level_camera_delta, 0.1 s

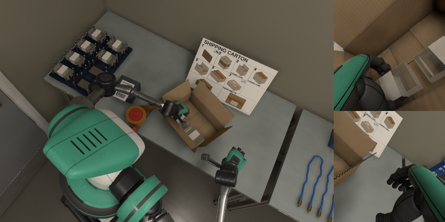R 348 1063 266, 9 99 11, 62 -14 77, 62, tips 15 8 125, 21 86 125, 4 86 126, -13 86 122, -27 88 109. L 167 1257 540, -7 100 -5, -78 -9 -62, 50, tips 15 -14 124, 23 -79 125, 6 -79 126, -10 -43 56, -22 -41 51. Base. Camera 2122, 7 91 42, 100 -8 0

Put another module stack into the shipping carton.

R500500500500500500501t500500500i500500500m500500500r500500500l500499500 L500507500500500500485t501482497i499509499m500510498r500500500l500500500 B500500500
